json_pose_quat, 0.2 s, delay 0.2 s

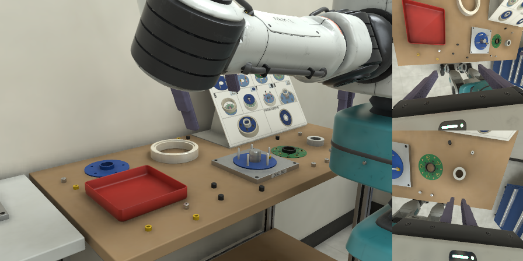R 319 -280 972, 0 0 -100, 0 -100 0, 22. L 273 292 1079, 6 -37 -93, 17 -91 37, 128. Base. Camera -253 765 1236, 74 -61 -29, -63 -77 0
{"right": {"position": [0.319, -0.280, 0.972], "rotation": [0.000, -1.000, 0.000, 0.002], "gripper": 0.022}, "left": {"position": [0.273, 0.292, 1.079], "rotation": [0.190, 0.978, 0.088, 0.012], "gripper": 0.128}, "base": [0.000, 0.000, 0.000]}

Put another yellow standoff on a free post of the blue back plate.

{"right": {"position": [0.320, -0.280, 0.972]}, "left": {"position": [0.295, 0.262, 1.052], "rotation": [0.205, 0.977, 0.063, -0.003]}}
